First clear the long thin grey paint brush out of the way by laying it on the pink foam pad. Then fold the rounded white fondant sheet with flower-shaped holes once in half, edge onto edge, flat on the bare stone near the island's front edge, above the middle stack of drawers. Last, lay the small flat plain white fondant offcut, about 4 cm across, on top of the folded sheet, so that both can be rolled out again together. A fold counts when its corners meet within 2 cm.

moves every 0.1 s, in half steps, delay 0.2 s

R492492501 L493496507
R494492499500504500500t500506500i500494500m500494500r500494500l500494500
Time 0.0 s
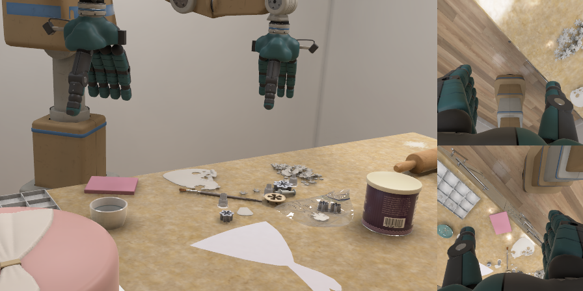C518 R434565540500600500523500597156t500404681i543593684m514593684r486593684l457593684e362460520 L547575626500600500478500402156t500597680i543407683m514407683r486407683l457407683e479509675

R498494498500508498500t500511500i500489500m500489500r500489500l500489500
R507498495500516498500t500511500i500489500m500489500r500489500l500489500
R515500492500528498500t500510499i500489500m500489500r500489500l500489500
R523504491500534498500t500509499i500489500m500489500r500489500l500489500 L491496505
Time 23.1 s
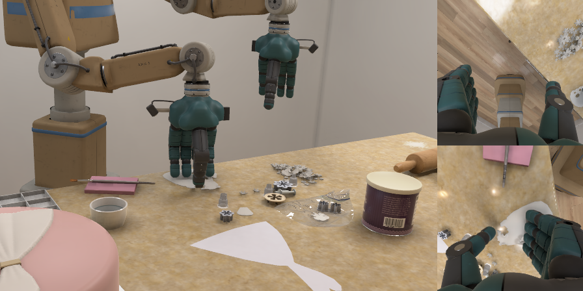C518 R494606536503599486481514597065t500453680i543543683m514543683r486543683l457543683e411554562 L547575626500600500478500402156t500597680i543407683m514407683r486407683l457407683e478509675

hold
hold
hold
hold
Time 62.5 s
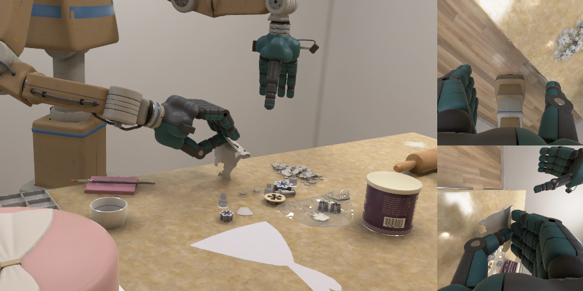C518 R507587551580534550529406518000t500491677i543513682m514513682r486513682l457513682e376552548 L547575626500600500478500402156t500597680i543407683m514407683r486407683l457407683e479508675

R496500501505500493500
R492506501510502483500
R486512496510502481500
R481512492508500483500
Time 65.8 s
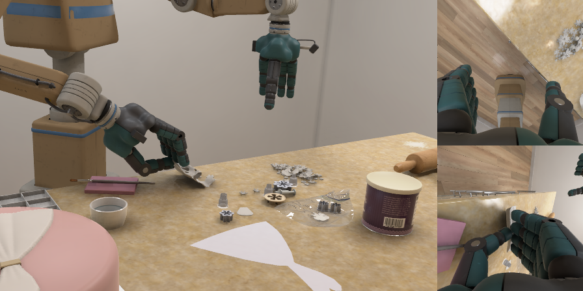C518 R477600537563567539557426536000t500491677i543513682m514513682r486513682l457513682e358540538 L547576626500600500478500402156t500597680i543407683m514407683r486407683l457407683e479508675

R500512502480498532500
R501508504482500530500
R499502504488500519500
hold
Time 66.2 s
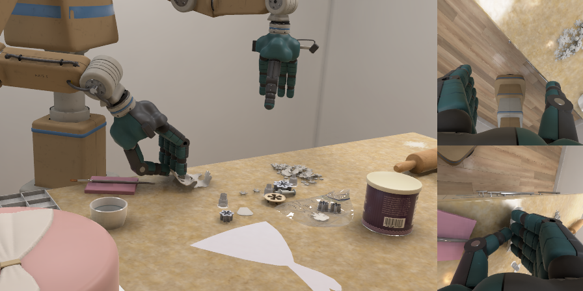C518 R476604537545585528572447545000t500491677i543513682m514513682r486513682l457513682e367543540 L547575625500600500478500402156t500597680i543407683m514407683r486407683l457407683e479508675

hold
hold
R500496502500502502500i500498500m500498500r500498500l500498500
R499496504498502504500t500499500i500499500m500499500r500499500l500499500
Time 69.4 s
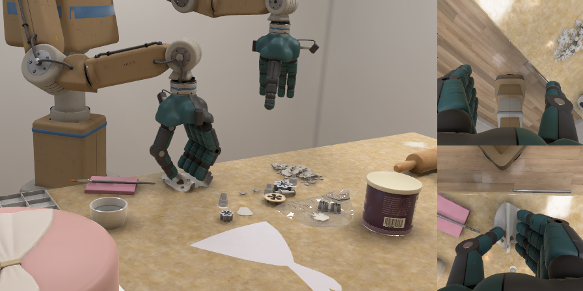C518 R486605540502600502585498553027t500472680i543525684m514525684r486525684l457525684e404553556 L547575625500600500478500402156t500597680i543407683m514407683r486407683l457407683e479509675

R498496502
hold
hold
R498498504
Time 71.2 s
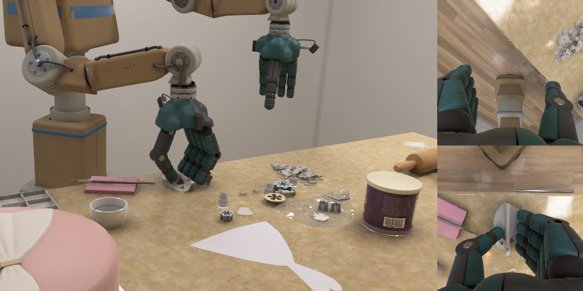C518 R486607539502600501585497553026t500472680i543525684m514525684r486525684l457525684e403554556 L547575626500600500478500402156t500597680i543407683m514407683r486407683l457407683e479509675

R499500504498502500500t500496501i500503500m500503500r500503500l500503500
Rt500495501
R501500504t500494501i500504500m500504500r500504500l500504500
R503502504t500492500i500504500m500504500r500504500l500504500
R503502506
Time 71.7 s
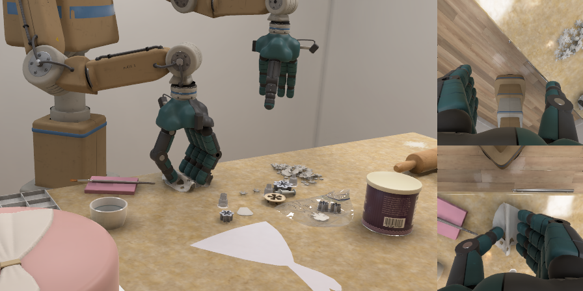C518 R486607540502600501585498552031t500471680i543527684m514527684r486527684l457527684e404554557 L547575626500600500478500402156t500597680i543407683m514407683r486407683l457407683e479509675

R503500506500500500500t500490500i500504500m500504500r500504500l500505500
R501500504l500503500
R501500504t500489501i500505500m500505500r500505500l500505500
R501500506500500500500
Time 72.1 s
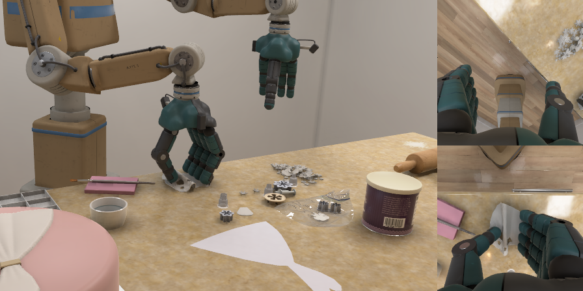C518 R488607541502600501585498552043t500463680i543532684m514532684r486532684l457532684e405554558 L547576626500600500478500402156t500597680i543407683m514407683r486407683l457407683e479509674

R501502506t500488500i500506500m500506500r500506500l500506500
R501502506i500504500m500504500r500504500
R501500506500500500500t500488500i500506500m500506500r500506500l500507500
R503500506t500489500l500507500
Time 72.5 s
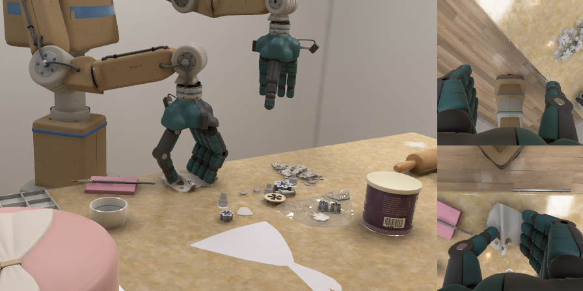C518 R489607541501600500585499552056t500456680i543538684m514538684r486538684l457538684e407554559 L547575626500600500478500402156t500597680i543407683m514407683r486407683l457407683e479509674

R503502506t500488500i500506500m500506500r500506500l500509500
R503500506t500489500i500505500m500505500r500505500l500509499
R503500506t500489500i500506500m500506500r500506500l500511499
R503500506t500489500i500505500m500505500r500505500l500511499
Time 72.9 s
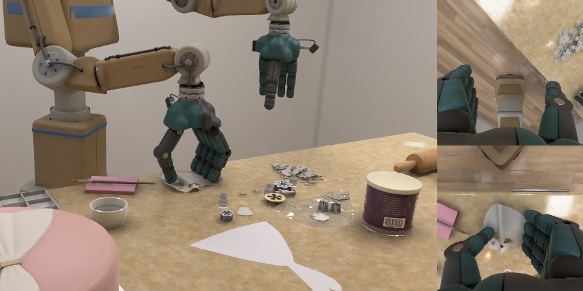C518 R490607542501600500585499552068t500449680i543543684m514543684r486543684l457543684e408554560 L547575626500600500478500402156t500597680i543407683m514407683r486407683l457407683e479509674

R503500506t500489500i500505500m500505500r500505500l500512499
R501502506500500500500t500489500i500505500m500505500r500506500l500513499
R501502506t500490500i500504500m500504500r500507500l500514499
R501500506t500490500i500505500m500505500r500508500l500515499
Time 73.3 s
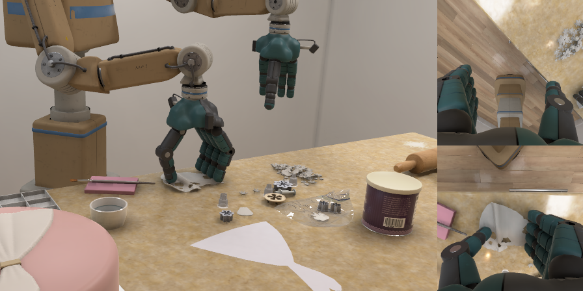C518 R492607543501600500585499552082t500442680i543550683m514550683r486549683l457550683e410554561 L547575626500600500478500402156t500597680i543407683m514407683r486407683l457407683e479509674

R501500504r500504500l500509499
R499502504r500501500l500502500
Rt500504501i500497501m500497501r500497501l500497501
R498500504t500511500i500495500m500495500r500495500l500495500
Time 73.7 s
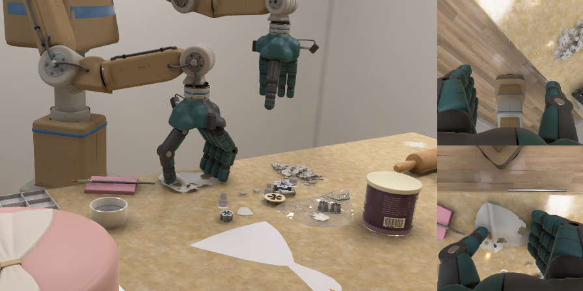C518 R493608544501600500585499552095t500435680i543556683m514556683r486556683l457556683e411554561 L547576626500600500478500402156t500597680i543407683m514407683r486407683l457407683e479509674

Rt500516500i500494500m500494500r500494500l500494500
Rt500515500
Ri500496500m500496500r500496500l500496500
Rt500508500i500496500m500496500r500496500l500496500
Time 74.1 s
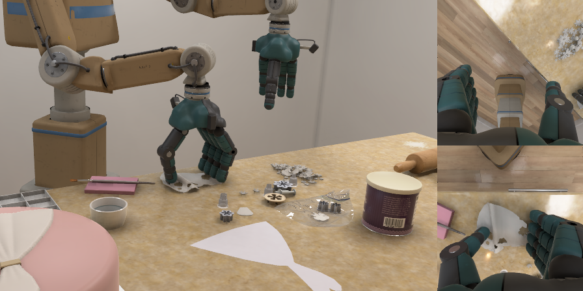C518 R492607543500600500585500552082t500443680i543551683m514551683r486551683l457551683e411554562 L547575625500600500478500402156t500597680i543407683m514407683r486407683l457407683e479509674

Rt500505500
Rt500503500
Ri500498500m500498500r500498500l500498500
R498500504t500502500
R498494504
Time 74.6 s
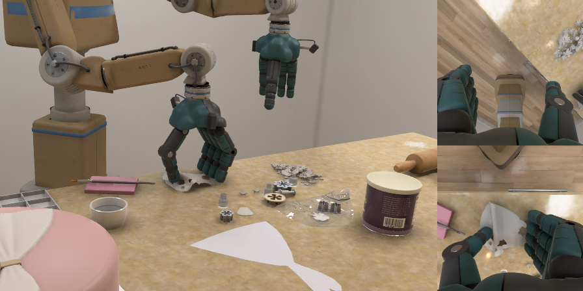C518 R493607543500600500585500552075t500446680i543547683m514547683r486547683l457547683e411554562 L547575626500600500478500402156t500597680i543407683m514407683r486407683l457407683e479509674

R496486503
R494474501500500500500
R486466496498500502500i500502500m500502500r500502500l500502500
R477464489497500506500t500495500i500508500m500508500r500508500l500508500
R468472486495500509500
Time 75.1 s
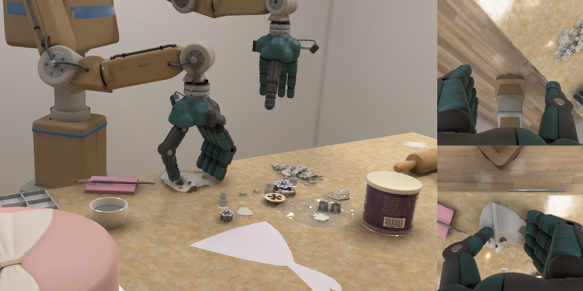C518 R492604543500600500585500552073t500447680i543547683m514547683r486547683l457547683e411553560 L547576625500600500478500402156t500597680i543407683m514407683r486407683l457407683e479509675

R479482491
hold
hold
R488494496498500502500t500501500i500498500m500498500r500498500l500498500
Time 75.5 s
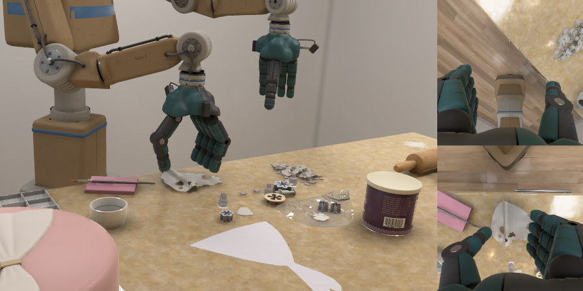C518 R487600541496600497585505552084t500444680i543554683m514554683r486554683l457554683e409552558 L547575625500600500478500402156t500597680i543407683m514407683r486407683l457407683e479509675

R477492491498500504500
R464492481497500506500
R457492476497500508500
R455492476495500507500
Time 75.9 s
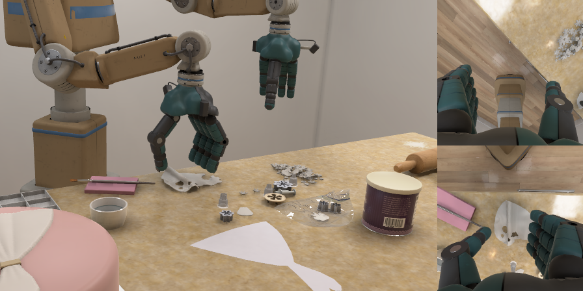C518 R485599539494600496585507552083t500444680i543553683m514553683r486553683l457553683e407552556 L547575626500600500478500402156t500597680i543407683m514407683r486407683l457407683e479509675

R459492477495500507500
R462498481495500509500
R470500484495500507500
R479506491497500506500
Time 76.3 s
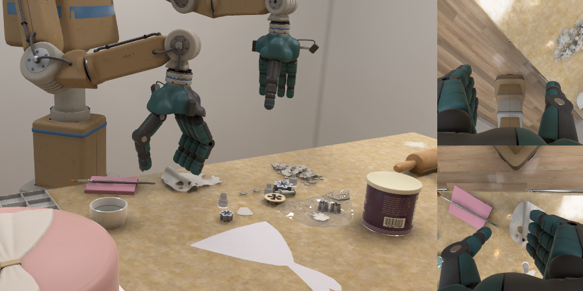C518 R475599533489599493584513552083t500444680i543552683m514552683r486552683l457552683e402551553 L547575625500600500478500402156t500597680i543407683m514407683r486407683l457407683e479509675

R488512496498500504500
R496512501498500504500
R498508504
R498502504
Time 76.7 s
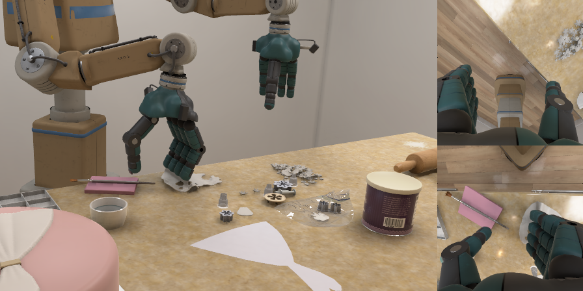C518 R472602531485598491584518552083t500444680i543552683m514552683r486552683l457552683e401552554 L547575626500600500478500402156t500597680i543407683m514407683r486407683l457407683e479509675

hold
R498496502
hold
hold
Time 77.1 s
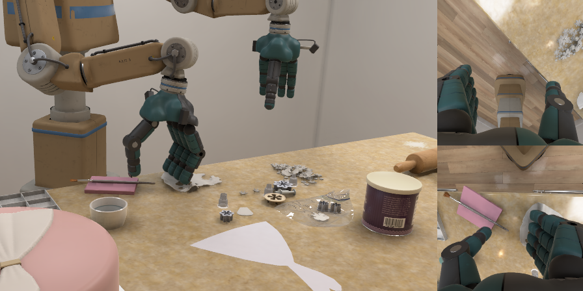C518 R472602531484598490584518552083t500444680i543552683m514552683r486552683l457552683e401553554 L547575626500600500478500402156t500597680i543407683m514407683r486407683l457407683e479509675

R500500502
R500504502
R498504502
R498504504
R498504504
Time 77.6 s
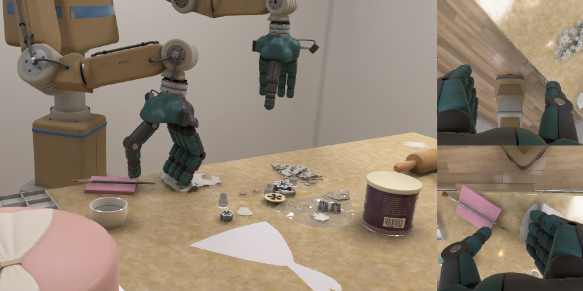C518 R472604531484598490584518552083t500444680i543552683m514552683r486552683l457552683e401553554 L547576626500600500478500402156t500597680i543407683m514407683r486407683l457407683e479509675

R498504504
R498504502
R498506502
R498496502
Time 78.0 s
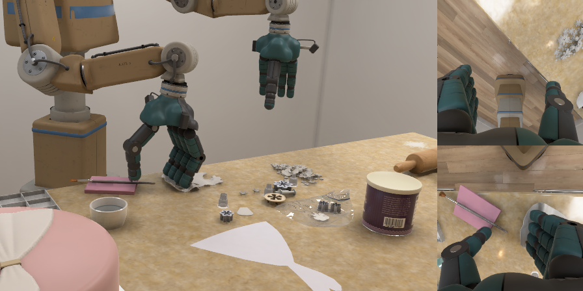C518 R472605531485598490584518552082t500444680i543552683m514552683r486552683l457552683e401553555 L547575626500600500478500402156t500597680i543407683m514407683r486407683l457407683e479509675

Ri500501500m500501500l500501500
hold
R498496504
hold
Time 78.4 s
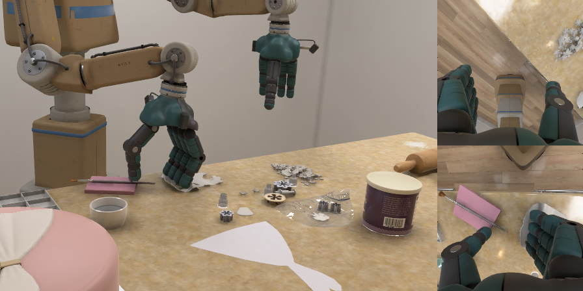C518 R472605531485598491584518552082t500444680i543552683m514552683r486552683l457552683e401553555 L547576625500600500478500402156t500597680i543407683m514407683r486407683l457407683e479509675

hold
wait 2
R498498502
R500500500500492500500
R504500499500482500500l500501500
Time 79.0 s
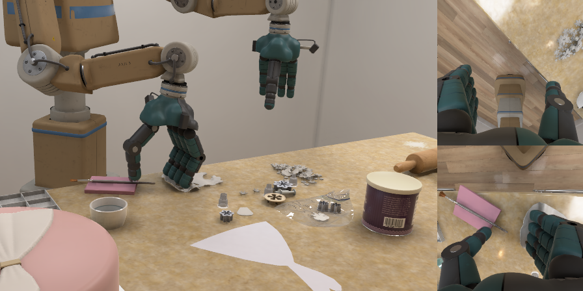C518 R472605531485598490583518552082t500444680i543552683m514552683r486552683l457552683e401553555 L547575626500600500478500402156t500597680i543407683m514407683r486407683l457407683e479509675

R506500497500472500500m500501501l500501501
R511500495500464500500l500502501
R513498496498462500500
R515500496498462500500i500501500
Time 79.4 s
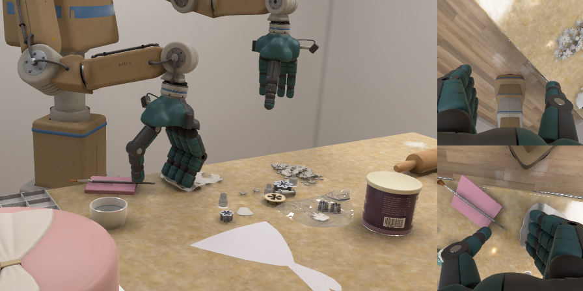C518 R474605530487598488572517567082t500444680i543552683m514552683r486552683l457552683e402553555 L547575626500600500478500402156t500597680i543407683m514407683r486407683l457407683e479509675

R516500498500462502500
R515500496498460502500
R516500498498460500500
R516500500498462500500m500502500
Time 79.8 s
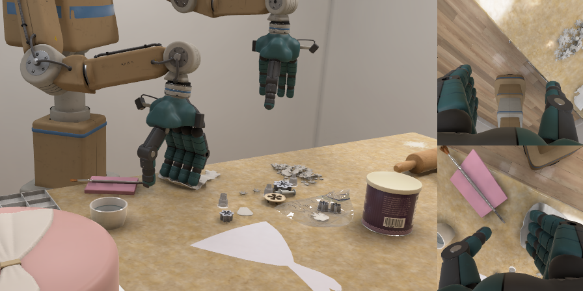C518 R478605528492598485547517586082t500444680i543552684m514552684r486552684l457552684e403553556 L547576626500600500478500402156t500597680i543407683m514407683r486407683l457407683e479509675

R518500500498462500500
R518500502498460500500
R520500505498460500500i500501500
R520498505498462500500
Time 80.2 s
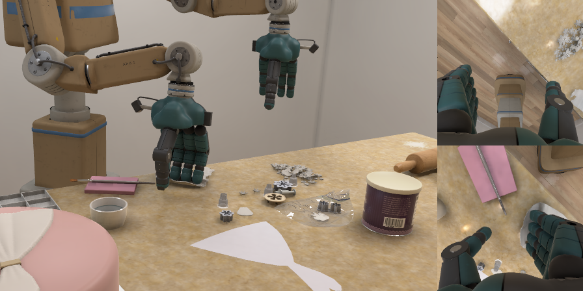C518 R482605528496599483524517596082t500444680i543552684m514552684r486552684l457552684e404553557 L547575626500600500478500402156t500597680i543407683m514407683r486407683l457407683e479509675

R519498507498462500500
R519500507496462499500i500501500
R519500508496460499500
R519500510498460500500
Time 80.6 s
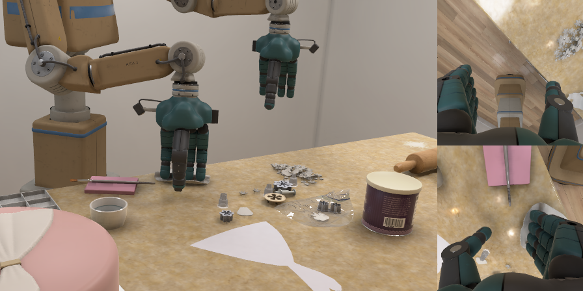C518 R487605529501598483496517598083t500444680i543552684m514552684r486552684l457552684e405554558 L547575626500600500478500402156t500597680i543407683m514407683r486407683l457407683e479509675

R517500510498462500500
R519500512498462498500
R518500514498464498500
R516500514498466500500l500502500
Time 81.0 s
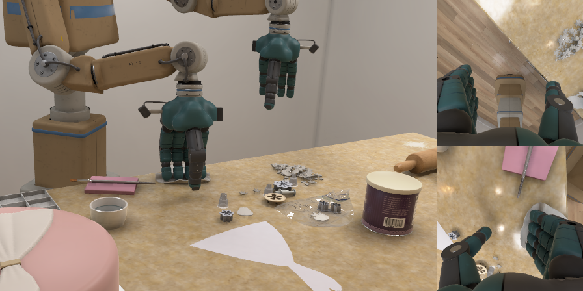C518 R491605530506598484468517593083t500444680i543552684m514552684r486552684l457552684e407554559 L547576626500600500478500402156t500597680i543407683m514407683r486407683l457407683e479509675

R511500511498476500500
R503500506498490498500
hold
hold
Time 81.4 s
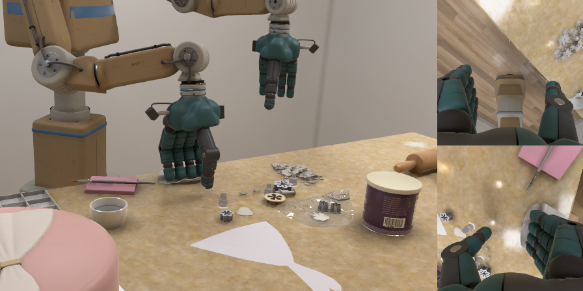C518 R494605532508599485452517586083t500444680i543552684m514552684r486552684l457552684e408554559 L547576626500600500478500402156t500597680i543407683m514407683r486407683l457407683e479509675

R498488504t500499500i500503500m500504500r500502500l500504500
R497478506498498500500t500498500i500504500m500505500r500503500l500505500
R490468519502494500500m500503500l500504500
R481468536506492503500i500501500m500501500l500501500
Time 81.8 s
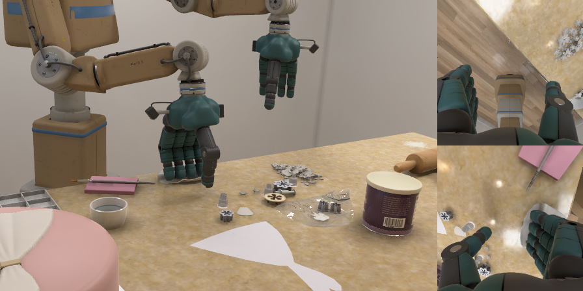C518 R494603533508598485452518586085t500444680i543555684m514555684r486555684l457555684e407554559 L547576625500600500478500402156t500597680i543407683m514407683r486407683l457407683e479509675

R469478554508494503500
R461492566507498505500
R457500571505500505500
R457502571505500505500
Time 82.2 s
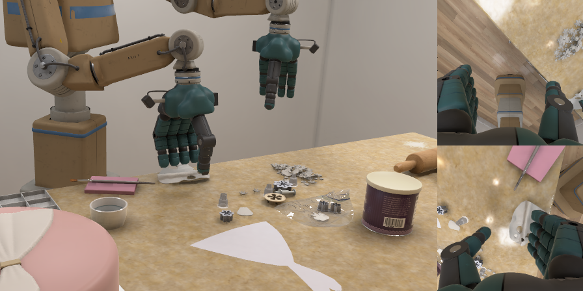C518 R488599543507599490448512584087t500443680i543556684m514556684r486556684l457556684e404557561 L547576626500600500478500402156t500597680i543407683m514407683r486407683l457407683e479509675

R459506565502500502500
R464508558498500500500
R472510545494500497500
R482508530495500495500
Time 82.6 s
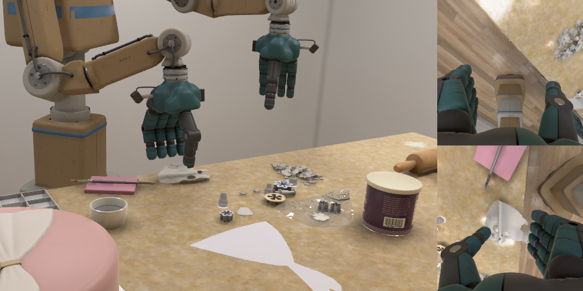C518 R480601556506599490448512584087t500442680i543556684m514556684r486556684l457556684e397563572 L547575626500600500478500402156t500597680i543407683m514407683r486407683l457407683e479509674

R492504515496500498500
hold
R498496502 L493496505
hold
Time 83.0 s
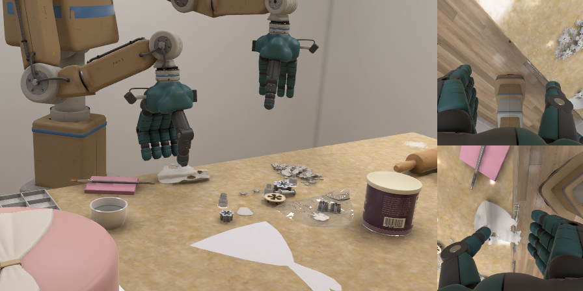C518 R478603560508599487448515584087t500442680i543556684m514556684r486556684l457556684e394566578 L547575626500600500478500402156t500597680i543407683m514407683r486407683l457407683e479508674

R498496504
hold
hold
R498502504496500498500
R498508504492500497500
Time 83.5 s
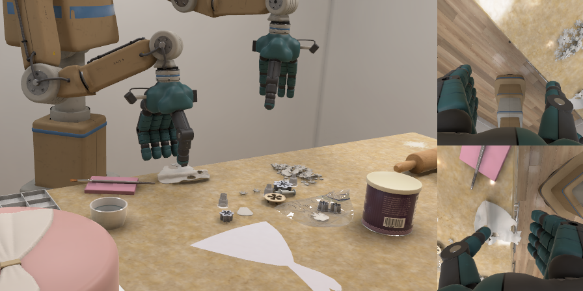C518 R478603560508599487448515584087t500442680i543556684m514556684r486556684l457556684e394566578 L547575626500600500478500402156t500597680i543407683m514407683r486407683l457407683e479508674

R497516506489500495500
R499520506487500490500
R497522506485500490500
R498520504485500492500
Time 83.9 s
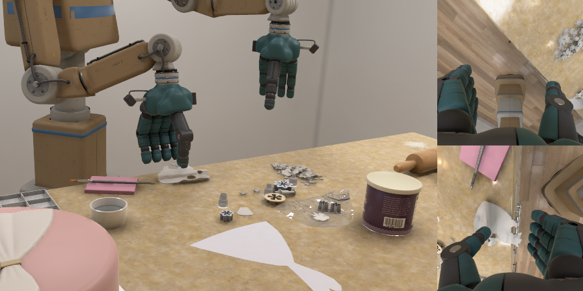C518 R478606560511598482449521583087t500442680i543556684m514556684r486556684l457556684e391569586 L547576626500600500478500402156t500597680i543407683m514407683r486407683l457407683e479508674

R498514504489500493500
R498508504493500495500
hold
R498498502498500500500t500499501
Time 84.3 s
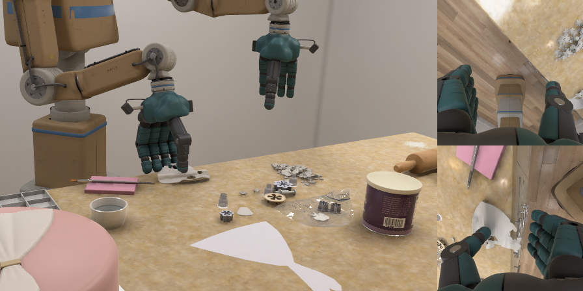C518 R478610560517595473450532581088t500442680i543556684m514556684r486556684l457556684e387571594 L547576626500600500478500402156t500597680i543407683m514407683r486407683l457407683e479508674

hold
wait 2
R500500502
R500504502
R500506502
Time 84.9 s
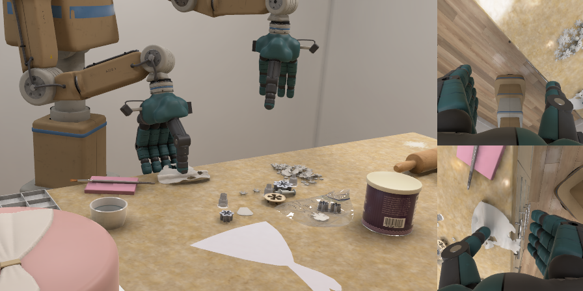C518 R478610560517594472450533580089t500441681i543556684m514556684r486556684l457556684e387571595 L547575626500600500478500402156t500597680i543407683m514407683r486407683l457407683e479508674

R500506502
R500506502
R498506502
R498506502
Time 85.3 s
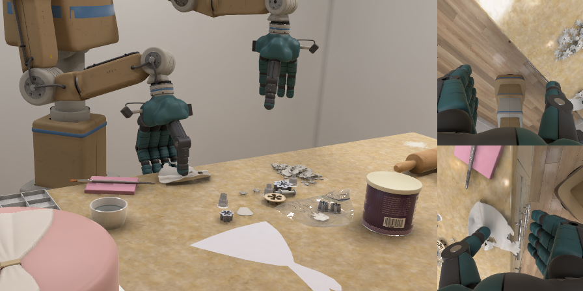C518 R478612560517594472450533580089t500441681i543556684m514556684r486556684l457556684e387571595 L547576626500600500478500402156t500597680i543407683m514407683r486407683l457407683e479508674

R498506504502500500500
R498496502500500500500
Rt500501500
hold
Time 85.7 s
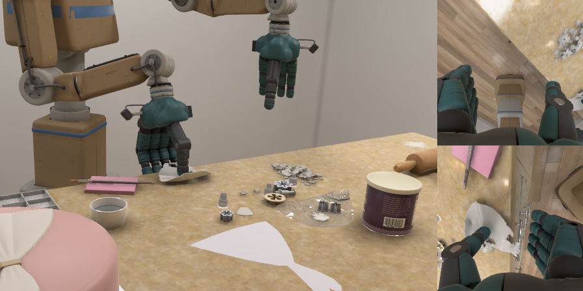C518 R478613560518594471451534580089t500441681i543556684m514556684r486556684l457556684e387571596 L547575626500600500478500402156t500597680i543407683m514407683r486407683l457407683e479508674

hold
R498496504502500500500
Rt500501499
hold
